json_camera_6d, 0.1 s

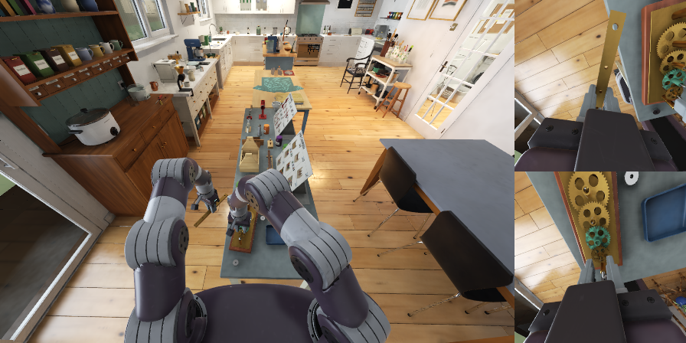R -74 270 809, 0 72 70, 99 11 -12, 24. L -231 189 872, 0 72 70, 83 39 -40, 18. Base. Camera 868, 0 -72 -70
{"right": {"position": [-0.074, 0.270, 0.809], "rotation": [0.163, -0.688, 0.707, 0.987, 0.113, -0.118], "gripper": 0.024}, "left": {"position": [-0.231, 0.189, 0.872], "rotation": [0.554, -0.578, 0.599, 0.833, 0.387, -0.396], "gripper": 0.018}, "base": [0.000, 0.000, 0.000]}

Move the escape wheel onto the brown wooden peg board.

{"right": {"position": [-0.074, 0.282, 0.819], "rotation": [0.163, -0.688, 0.708, 0.987, 0.112, -0.119], "gripper": 0.022}, "left": {"position": [-0.231, 0.188, 0.872], "rotation": [0.554, -0.579, 0.599, 0.833, 0.387, -0.396], "gripper": 0.007}, "base": [0.000, 0.000, 0.000]}
